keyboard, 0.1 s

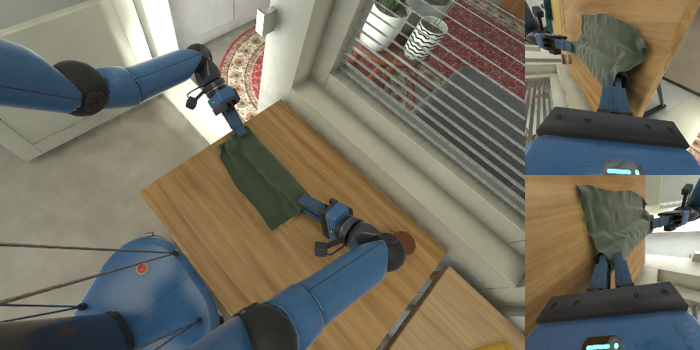R 175 643 234, -55 54 64, -35 -84 41, 14. L -3 642 447, 54 55 -64, -36 84 41, 2. Base. Camera 679, 9 90 43, 100 -9 0

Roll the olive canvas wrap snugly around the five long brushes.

R> s1 x7
